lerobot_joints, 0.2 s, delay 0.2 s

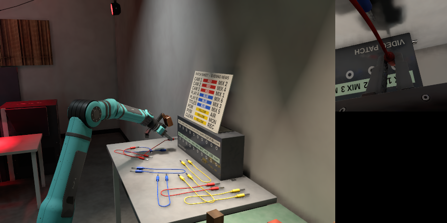R joints -57 23 86 -48 45 73, 660 713 79, 72 14 -68, -19 98 0, 13. Camera 391 -941 604, 15 97 -20, 99 -15 -1
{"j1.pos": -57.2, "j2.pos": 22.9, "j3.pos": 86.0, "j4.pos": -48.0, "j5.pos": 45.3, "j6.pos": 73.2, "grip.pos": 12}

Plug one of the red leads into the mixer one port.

{"j1.pos": -56.1, "j2.pos": 24.2, "j3.pos": 83.9, "j4.pos": -46.1, "j5.pos": 45.0, "j6.pos": 70.3, "grip.pos": 0}
